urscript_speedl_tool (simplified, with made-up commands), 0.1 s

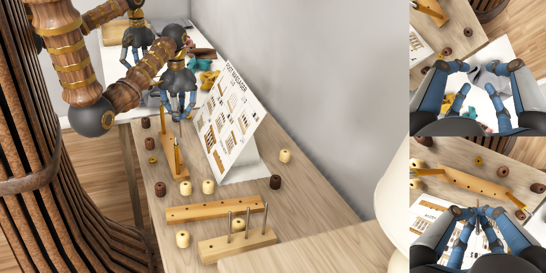R -100 676 1136, 1 100 -2, 18 1 98, 2, tips 0 -11 178, 11 0 179, 0 11 178, -10 1 179. L -267 623 1416, 0 100 0, -88 0 -47, 59, tips 0 39 179, 39 0 179, 0 -39 179, -39 0 179. Base. Camera 836, -1 56 83, 100 2 0

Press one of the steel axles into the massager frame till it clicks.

right: speedl(in_tool([0.145, 0.124, 0.041, -0.01, 0.03, -0.06]), a=5)
right: rq_move(255)
right: set_thumb([0.000, 0.000, 0.000])
right: set_index([0.000, 0.000, 0.000])
right: set_middle([0.000, 0.000, 0.000])
right: set_ring([0.000, 0.000, 0.000])
left: speedl(in_tool([-0.004, -0.002, 0.002, 0.00, 0.00, 0.00]), a=5)
left: rq_move(178)
left: set_thumb([0.000, 0.000, 0.000])
left: set_index([0.000, 0.000, 0.000])
left: set_middle([0.000, 0.000, 0.000])
left: set_ring([0.000, 0.000, 0.000])
set_base([0.000, 0.000, 0.00])
